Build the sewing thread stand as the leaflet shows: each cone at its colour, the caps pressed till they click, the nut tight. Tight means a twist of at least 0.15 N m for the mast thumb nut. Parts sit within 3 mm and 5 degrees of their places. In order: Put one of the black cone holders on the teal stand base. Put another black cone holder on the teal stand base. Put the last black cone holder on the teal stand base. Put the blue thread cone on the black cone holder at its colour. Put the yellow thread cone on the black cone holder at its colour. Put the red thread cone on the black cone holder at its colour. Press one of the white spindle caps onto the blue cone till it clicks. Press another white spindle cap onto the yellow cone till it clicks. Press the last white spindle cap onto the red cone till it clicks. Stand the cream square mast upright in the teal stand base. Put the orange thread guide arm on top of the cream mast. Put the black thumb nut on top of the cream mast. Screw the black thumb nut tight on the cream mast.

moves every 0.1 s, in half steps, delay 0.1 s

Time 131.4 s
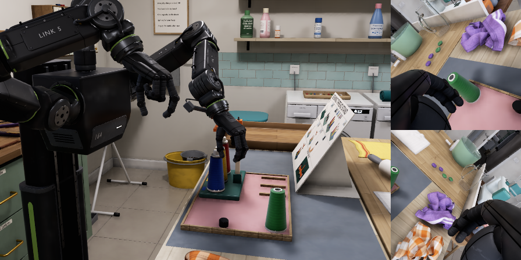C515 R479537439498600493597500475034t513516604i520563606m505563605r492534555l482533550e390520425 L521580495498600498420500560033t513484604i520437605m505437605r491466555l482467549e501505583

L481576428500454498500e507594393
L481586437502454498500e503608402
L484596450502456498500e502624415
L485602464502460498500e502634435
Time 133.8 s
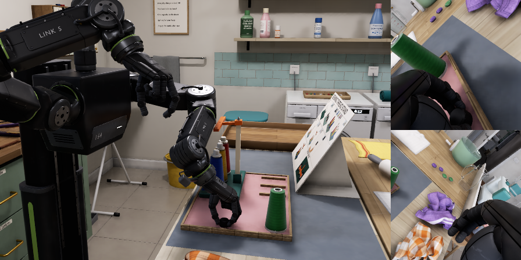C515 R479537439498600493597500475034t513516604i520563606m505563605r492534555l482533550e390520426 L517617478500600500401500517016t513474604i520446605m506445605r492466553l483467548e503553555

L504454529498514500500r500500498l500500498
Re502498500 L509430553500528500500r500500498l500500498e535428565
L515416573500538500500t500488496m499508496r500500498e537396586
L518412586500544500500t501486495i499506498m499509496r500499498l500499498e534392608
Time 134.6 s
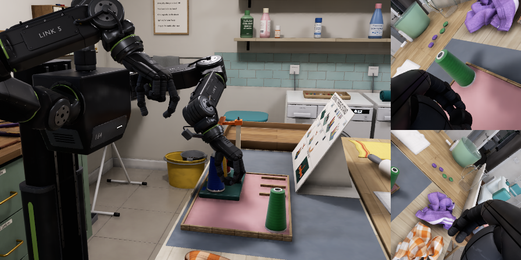C515 R479537439498600493597500475034t513516604i520563606m505563605r492534555l482533550e390520426 L521594498500600500415500552016t513474604i519446605m505445605r492465548l482466544e512532581

L519412592500546500500e496480632
L521414593500548500500e487482628
L519414592500548500500e478482620
L517412592500548502500
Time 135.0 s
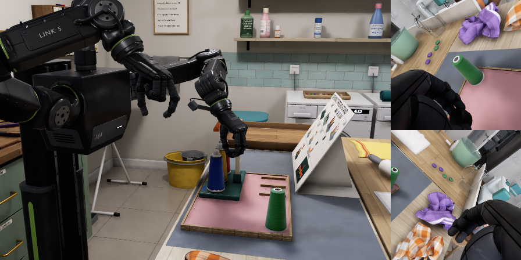C515 R479537439498600493597500475034t513516604i520563606m505563605r492534555l482533550e390520426 L524579514500600500432500573016t513474604i519446605m505445605r492465548l482465543e512527604

L517410592500546502500
L517410590500546500500
L519414590500546500500
L518426586502548500500
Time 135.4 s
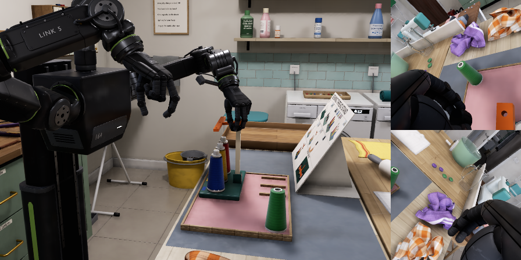C515 R479537439498600493597500475034t513516604i520563606m505563605r492534555l482533550e390520426 L528564529500600500455500589016t513474604i519446605m505445605r492465548l482465543e506525623

L517444581502546502500
L513476562500536502500
L510504541500526500500
L504514521
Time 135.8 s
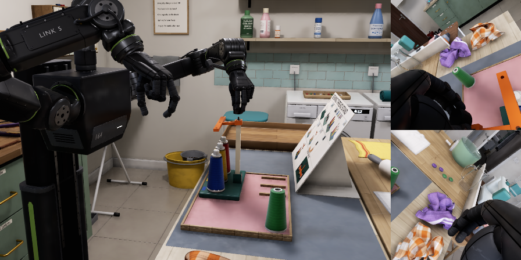C515 R479537439498600493597500475034t513516604i520563606m505563605r492534555l482533550e390520426 L530556542500600500478500598015t513474604i519446605m505445605r492465548l482465543e503528633

Lt499490497i500504499m500507497r500499499
hold
hold
hold
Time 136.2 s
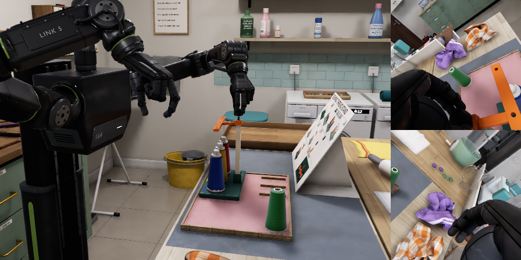C515 R479537439498600493597500475034t513516604i520563606m505563605r492534555l482533550e390520426 L531558543500600500482500598016t513474604i520446605m505445605r492464547l482465543e502530634

L500502502495500497500
L500504502491500492500
L500506502491500492500
L500508502
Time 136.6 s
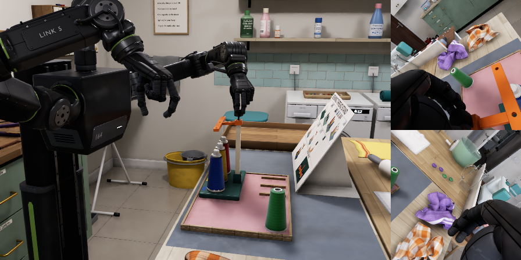C515 R479537439498600493597500475034t513516604i520563606m505563605r492534555l482533550e390520426 L531559543503600497482503598016t513474604i520446605m505445605r492464547l482465543e502531635

L498510502e497498503
L498510502
L498510502
L500510502
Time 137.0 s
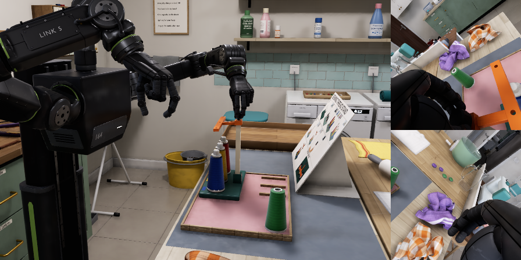C515 R479537439498600493597500475034t513516604i520563606m505563605r492534555l482533550e390520426 L531560543504600496482505598016t513474604i520446605m505445605r492464547l482465543e501531637

hold
hold
L498498502t500487496i499505498m500508497
hold
hold
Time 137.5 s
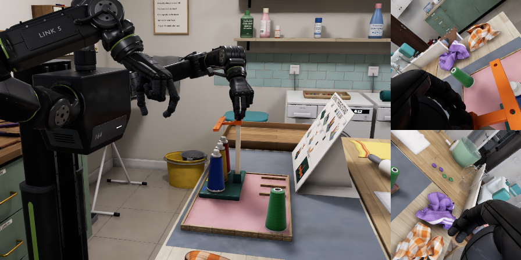C515 R479537439498600493597500475034t513516604i520563606m505563605r492534555l482533550e390520426 L531561543504600496482505598016t512474604i520446605m505445605r492464547l482465543e501531637

hold
hold
hold
L500500500503502505500t500489497i500504499m500507498
L500500500509512508500
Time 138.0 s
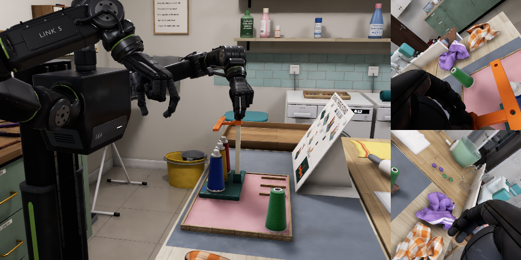C515 R479537439498600493597500475034t513516604i520563606m505563605r492534555l482533550e390520426 L531561543504600496482505598016t512474604i520446604m505445605r492464547l482465543e501531637

L500500500509546506500
L498500500505584503500
L498500500502610500500t500487496i499505499m499508497e532502439
L498500502500614502500t500490497i499504499m499506498e527478430
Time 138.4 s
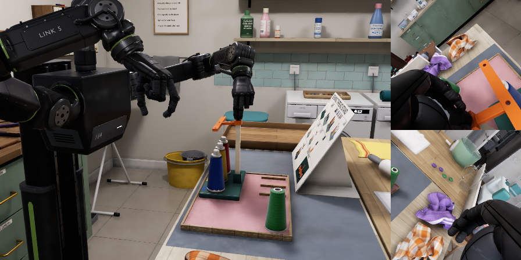C515 R479537439498600492597500475034t513516604i520563606m505563605r492534555l482533550e390520426 L531561543500600500513500599016t513474604i520446604m506445605r492464547l482465543e504532632

L498498502498582500500t500496499i500501499m500502499
Lt500501500i500499500m501499500e509480467
L498498502500514500500t500501500i500498500m501498500
L498496502t499502500i500498500m500498500
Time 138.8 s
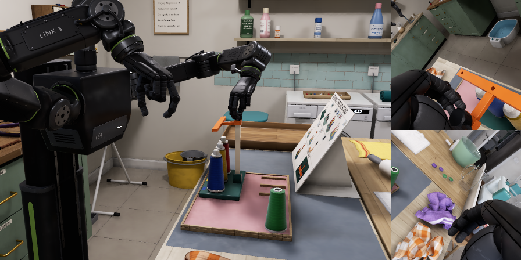C515 R479537439498600493597500475034t513516604i520563606m505563605r492534555l482533550e390520426 L531561543500600499554501584018t513476604i520445604m506444605r492464547l482465543e507530623

L498496502500498500500t499502500i500497500m500497500e499488496
L498496502500490500500t499507500i500494500m500495500r500501501l500500501
L498498502500452500500t500507500i500494501m500494500l501502502
L500498502502408500500t500506500r500502505l500501504e467478556
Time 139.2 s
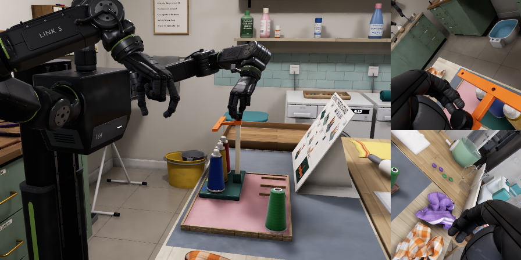C515 R479537439498600493597500475034t513516604i520563606m505563605r492534555l482533550e390520426 L531561543500600500552500586028t512480604i520440604m506440605r492464547l482465543e507528623

L499498504500376500500i500497500r500501503l500501503
L497496503498364498500i500499500r500501506
L496496501497362497500i500499500l500500501e455442535
L496496499497362497500l500500501
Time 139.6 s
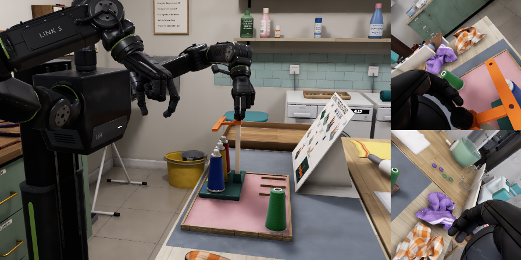C515 R479536439498600493597500475034t513516604i520563606m505563605r492534555l482533550e390520426 L531561544500600502483498599035t512484604i520437605m506436605r492466553l482467547e501523633

L497498497496362499500l500500501
L498498498498362498500l500500501
L498498500498362498500l500500501e491414420
L500496500499360496500l501500502e486404393
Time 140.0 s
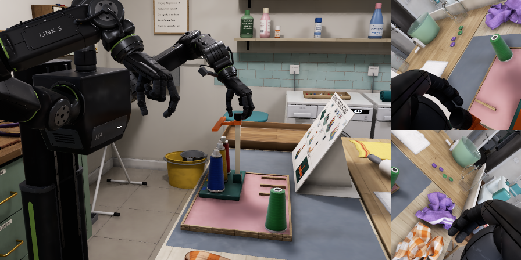C515 R479537439498600492597500475034t513516604i520563606m505563605r492534555l482533550e390520426 L531561543498600501416498555035t513485604i520437605m506436605r492466555l482467548e496512632

L500496500501360496500e466388364
L500496502503360497500e451390340
L500496502503360497500e435402326
L499494504503368497500t500498500i500502500m500502500e450440342
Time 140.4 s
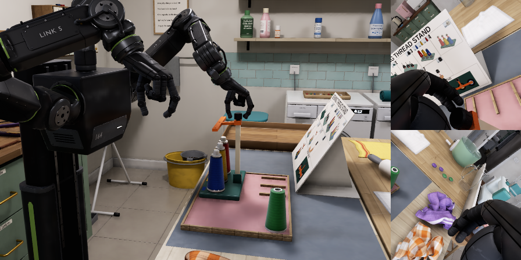C515 R479537439498600492597500475034t513516604i520563606m505563605r492534555l482533550e390520426 L531561543498600500403498475035t512485604i520437605m506436605r492466555l482467550e492494611

L498494502503408497500t500492500i500508500m500508500
Lt500488500i500512500m500512500
L499498504500488498500t500489500i500511500m500511500
L499498506500510498500t500496499i499502499m500502499
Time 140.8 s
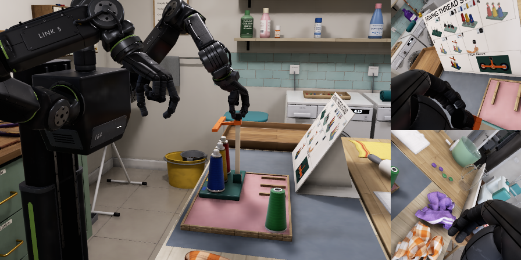C515 R479537439498600493597500475034t513516604i520563606m505563605r492534555l482533550e390520426 L531560543500600500427500432019t512477605i520445606m506445605r492466555l482467550e485486591

L499498506500550500500t501489496i499503498m499503497r500500498l500500499
L500500502500592500500t502481493i498507497m499506496l500500498e503502580
L498498502500622500500t502482493i499509497m499508496r500500497e520528625
L495498503500636500500t501483494i499511497m500509497l500500498e543568652
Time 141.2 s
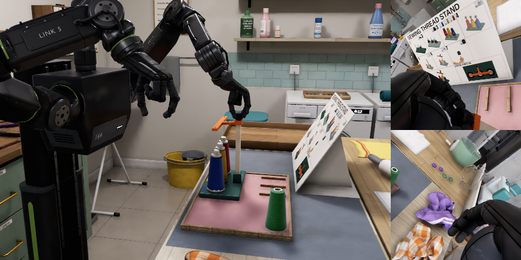C515 R479537439498600493597500475034t513516604i520563606m505563605r492534555l482533550e390520426 L532561543500600500408500460016t513474604i520445605m505446604r492466553l482467548e485486597

L497498505498638500500r500500498l500500498e555606661
L499496506498638500500r500500498
L501498504498638500500t500482494m500507497r500500498l501499498
L499498504498638500500
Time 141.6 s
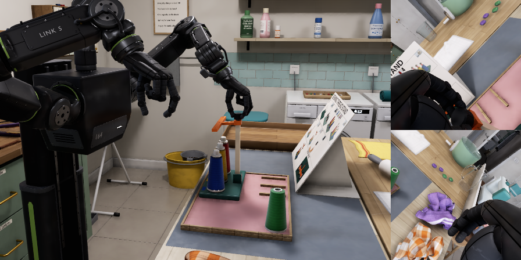C515 R479537439498600493597500475034t513516605i520563606m505563605r492534555l482533550e390520426 L531561543499600501408499540016t513475604i520446605m505447604r492466551l482467546e493500622

L500498502496638499500r500500498l500500498
L500498502496638499500
L502498502496638501500e540574496
L502498502498638502500r499499499l500499499
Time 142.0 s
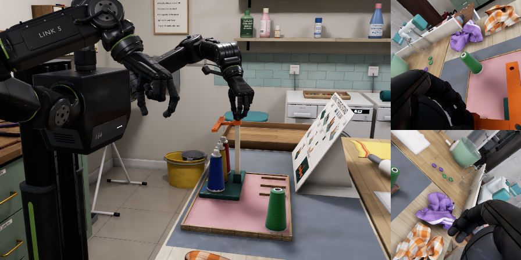C515 R479537439498600493597500475034t513516604i520563606m505563605r492534555l482533550e390520426 L531561543500600502467498594016t512475604i520446605m505447604r492466549l482466544e497516634

L500498502497638503500e547542443
L498496500495632503500t501486496i499508498m500505499
L496496499495594503500t500495499i499503500m500502500r501500500l500501500
L498498502500478500500t500501500i500499500m500499500r501501501
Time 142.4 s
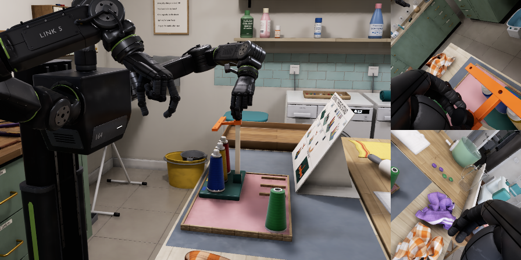C515 R479537439498600492597500475034t513516604i520563606m505563605r492534555l482533550e390520426 L532561543500600500544499590016t512475604i521446605m505446605r491465548l482465543e504524627

L497500503t500501500
Lt500501500i500498500m500498500
Lt501502500i500497500m500498500
L500500500500498500500t501506500i500494500m500494500r500500501l500500501
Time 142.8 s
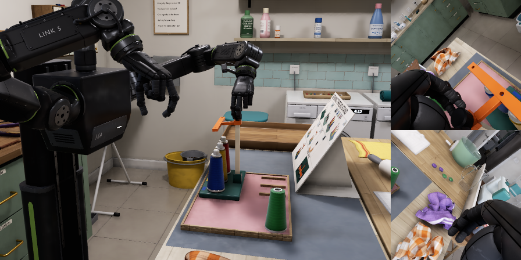C515 R479536439498600492597500475034t513516604i520563606m505563605r492534555l482533550e390520426 L531561544501600501527499596021t512477604i520444605m505444605r492467549l482467543e504524628

Lt501508500i500494500m500492500r499500503l500500503
Lt500506500m500495500
Lm500498500l501501504
L495496503i500499500r500500502
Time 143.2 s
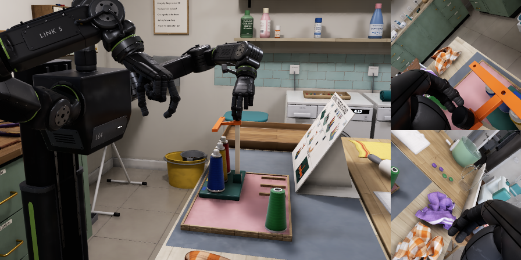C515 R479537439498600493597500475034t513516604i520563606m505563605r492534555l482533550e390520426 L532561543500600501527499596034t513484604i520438605m505437605r492467551l482467546e504524628

L497496503498500500500l500500503
Lr500500502
L500500500r500500502l500500501
hold
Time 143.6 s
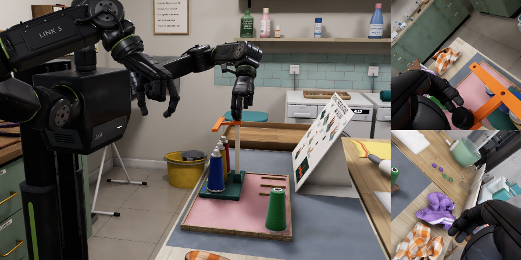C515 R479537439498600493597500475034t513516604i520563606m505563605r492534555l482533550e390520426 L531560544501600501527499596035t513485604i520437605m505437605r492467554l482467549e503524629

Lm500499500r500500501
L498500500
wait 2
L498498502500502500500t500499500i499501500m500501500
L498496502500504500500t500493500i499507500m500506500
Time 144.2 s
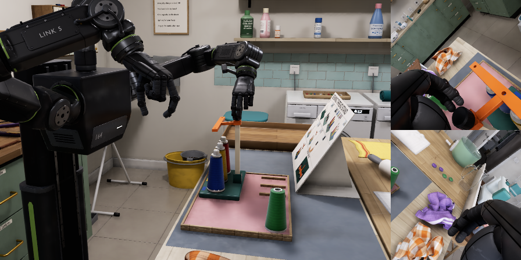C515 R479537439498600493597500475034t513516605i520563606m505563605r492534555l482533550e390520426 L532561543501600501527499596036t513485604i520437605m505436605r492467555l482467550e504524629

L498496502500506500500t500488500i500512500m500511500
L498498502500512500500t500489500i500511500m500511500
L498498502500534500500t500496500i500506500m500505500e511502476
L498498502500556500500t500503500i499496499m500496500
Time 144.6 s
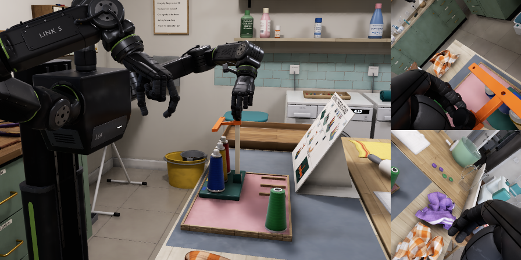C515 R479537439498600493597500475034t513516604i520563606m505563605r492534555l482533550e390520426 L531560543501600501532499595018t512477605i520446606m505447605r492467555l482467550e504524628

L498498502500548500500t500509499i500489499m500488500
L498500500500518500500t500510499i499488498
L498500502500460500500t500506500i500494500m500495500
L497500503500410500500t500501500i500499500e467478556
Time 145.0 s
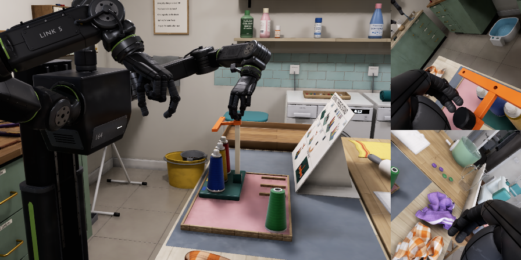C515 R479537439498600493597500475034t513516604i520563606m505563605r492534555l482533550e390520426 L532560543501600501551499586037t513486604i520435605m505436605r492467555l482467550e506525623

L497498505500378500500i500502501
L495496503498366500500e449446554
L496496501496362499500i500501500
L496496499497362497500
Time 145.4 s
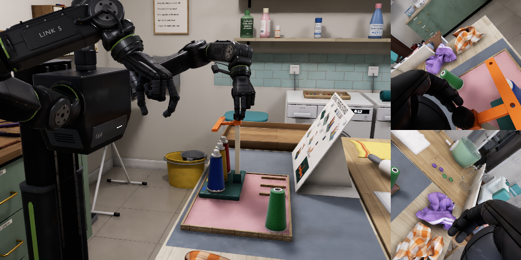C515 R479536439498600492597500475034t513516604i520563606m505563605r492534555l482533550e390520426 L531561543500600503483497599036t513485604i520436606m505436605r492467555l482467550e500520632

L498498500497362497500
L498496500498360498500e483426447
L500496500498360498500
L500496500499360496500e490422395
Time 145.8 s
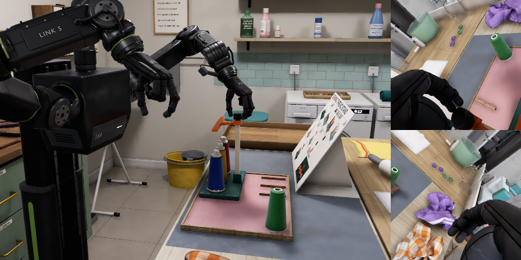C515 R479537439498600493597500475034t513516604i520563606m505563605r492534555l482533550e390520426 L531561543498600501416497555036t513485604i520437605m505436605r492467555l482467550e494507630

L500496500501360496500e481414371
L498498502503360497500e460406346
L498496502503360497500e447414331
L498496502503368497500t500497500i500503500m500503500e445438337
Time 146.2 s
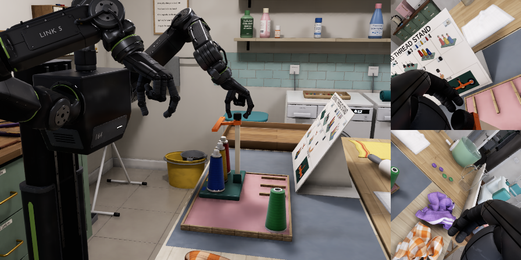C515 R479537439498600492597500475034t513516604i520563606m505563605r492534555l482533550e390520426 L531561543497600500403497475036t513485604i520437605m505436605r492467555l482467550e491494611

L500494502501408496500t500492500i500508500m500508500
L500496502t500488500i500512500m500512500
L501498504500488498500t500489500i500510500m500511500
L499498506500510498500t500496499i500502499m500503499
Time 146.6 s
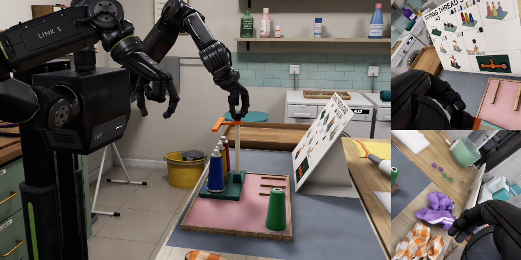C515 R479537439498600493597500475034t513516604i520563606m505563605r492534555l482533550e390520426 L531560543499600500427499432019t513477605i520446605m505445606r492467555l482467550e484486591

L499498504500550500500t501489496i499503498m499504497r500499498l500499499e494494536
L498500502500592500500t502481493i499506497m499508495r500500497l501500498
L498500502500622500500i499508498m500509496l501500498e531536632
L495498503500636500500t500482494i499509498m500511496r500500498l501500498e555576661
